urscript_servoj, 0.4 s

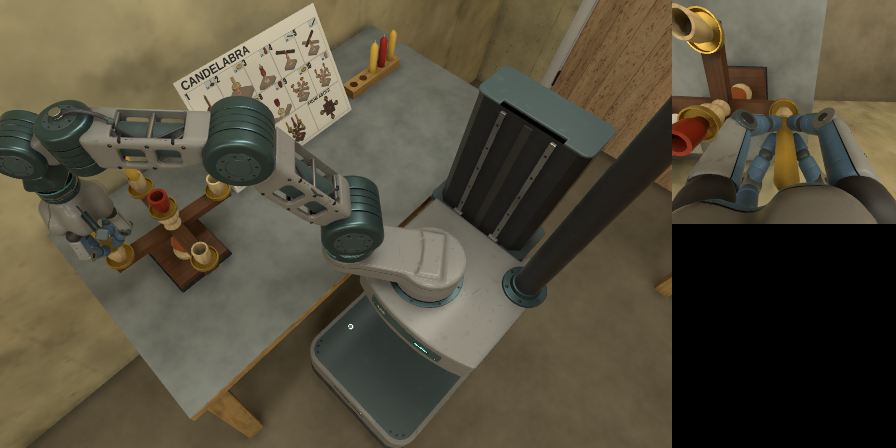R joints 56 -15 30 65 -1 85 3, 498 -431 215, 1 0 -100, 74 -68 1, 18, tips 0 -17 158, 18 0 157, 0 21 158, -19 0 157. Torso joints 594. Base. Camera 476 146 938, -37 -36 -86, -72 70 1
servoj([0.9720, -0.2616, 0.5262, 1.1298, -0.0166, 1.4799, 0.0480])
rq_move(226)
set_thumb([0.000, -0.017, 0.158])
set_index([0.018, 0.000, 0.157])
set_middle([0.000, 0.021, 0.158])
set_ring([-0.019, 0.000, 0.157])
set_torso([0.594])
set_base([0.000, 0.000, 0.0000])

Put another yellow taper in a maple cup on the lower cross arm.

servoj([0.9722, -0.2623, 0.5275, 1.1329, -0.0153, 1.4768, 0.0469])
rq_move(153)
set_thumb([0.000, -0.042, 0.157])
set_index([0.041, 0.000, 0.157])
set_middle([0.000, 0.041, 0.158])
set_ring([-0.041, 0.000, 0.157])
